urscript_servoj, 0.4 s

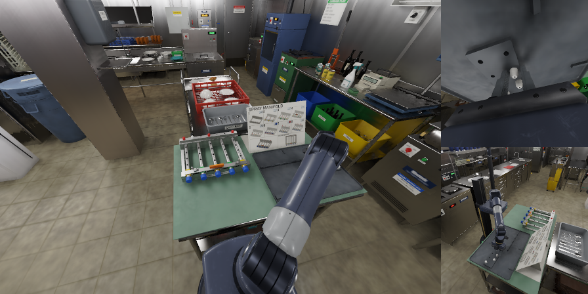R joints 52 72 38 -15 55 -134, 459 -582 32, 0 -34 -94, 100 -1 0, 28. Torso joints 591. Base. Camera 22 133 722, 70 -16 -69, -22 -98 0
servoj([0.9021, 1.2615, 0.6586, -0.2639, 0.9583, -2.3412])
rq_move(191)
set_torso([0.591])
set_base([0.000, 0.000, 0.0000])

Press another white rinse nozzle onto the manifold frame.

servoj([0.9030, 1.2635, 0.6544, -0.2630, 0.9615, -2.3433])
rq_move(255)
set_base([0.000, 0.000, -0.0001])
